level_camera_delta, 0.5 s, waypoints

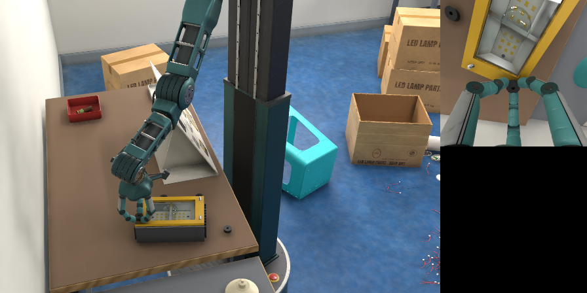R -233 1020 1074, -1 100 0, -2 0 -100, 18, tips 0 -19 152, 15 8 152, -15 8 152. Base. Camera 1117, 0 58 81, 100 0 0

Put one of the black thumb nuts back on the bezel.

R500499501499633499485t500515492i479491488m522491487 B500500500
